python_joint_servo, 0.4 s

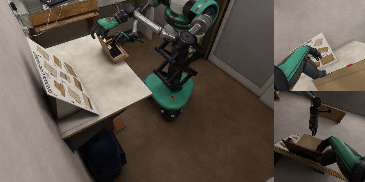R joints 33 37 -55 110 -86 -40 124, 563 -25 983, 89 41 -21, 23 0 97, 14, tips 14 32 124, 23 61 125, 6 61 125, -10 43 56, -22 42 50. L joints 92 28 -65 87 30 -68 62, 702 63 1139, 51 -13 -85, -86 -7 -51, 42, tips 16 -11 124, 23 -69 125, 6 -68 125, -10 -40 66, -21 -39 60. Torso joints 230. Base. Camera 953 918 1694, -33 -56 -77, -86 51 -1
right.servo_j([0.573, 0.647, -0.967, 1.915, -1.500, -0.695, 2.171])
right.gripper.move(0.014)
right.move_thumb(0.014, 0.032, 0.124)
right.move_index(0.023, 0.061, 0.125)
right.move_middle(0.006, 0.061, 0.125)
right.move_ring(-0.010, 0.043, 0.056)
right.move_little(-0.022, 0.042, 0.050)
left.servo_j([1.599, 0.489, -1.126, 1.526, 0.518, -1.179, 1.089])
left.gripper.move(0.042)
left.move_thumb(0.016, -0.011, 0.124)
left.move_index(0.023, -0.069, 0.125)
left.move_middle(0.006, -0.068, 0.125)
left.move_ring(-0.010, -0.040, 0.066)
left.move_little(-0.021, -0.039, 0.060)
torso.move(0.230)
base.move(0.000, 0.000, 0.000)

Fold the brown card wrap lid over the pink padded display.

right.servo_j([0.615, 0.610, -1.081, 1.722, -1.893, -0.898, 2.461])
right.gripper.move(0.000)
right.move_thumb(0.016, 0.052, 0.117)
right.move_index(0.022, 0.052, 0.121)
right.move_middle(0.006, 0.049, 0.120)
right.move_ring(-0.011, 0.043, 0.056)
right.move_little(-0.021, 0.041, 0.051)
left.servo_j([1.588, 0.484, -1.124, 1.525, 0.571, -1.206, 1.061])
left.gripper.move(0.017)
left.move_thumb(0.016, -0.029, 0.123)
left.move_index(0.023, -0.064, 0.124)
left.move_middle(0.006, -0.065, 0.124)
left.move_ring(-0.010, -0.040, 0.065)
left.move_little(-0.021, -0.039, 0.059)
